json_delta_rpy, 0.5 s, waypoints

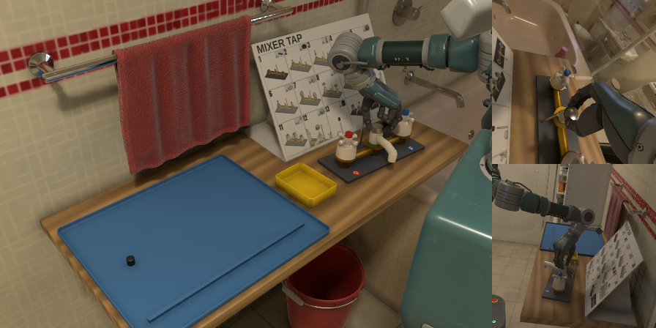R 387 -551 90, 0 0 -100, -83 -56 0, 20, tips 16 28 124, 24 61 125, 7 64 125, -10 43 56, -22 42 51. Base. Camera 49 486 698, 48 -67 -57, -81 -58 1

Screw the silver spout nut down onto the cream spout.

{"arm": {"position": {"x": -0.7, "y": 1.3, "z": 0.8}, "rotation": {"roll": 0.1, "pitch": -0.1, "yaw": 0.0}, "grip": 0.46, "thumb": {"thumb_x": -0.2, "thumb_y": -10.9, "thumb_z": 0.1}, "index": {"index_x": 0.2, "index_y": 15.9, "index_z": 0.2}, "middle": {"middle_x": 0.0, "middle_y": 12.7, "middle_z": 0.2}, "ring": {"ring_x": 0.0, "ring_y": -1.0, "ring_z": 4.5}, "little": {"little_x": 0.5, "little_y": -1.0, "little_z": 4.0}}, "base": {"forward": -0.1, "left": 0.0, "turn_left": 0.0}}
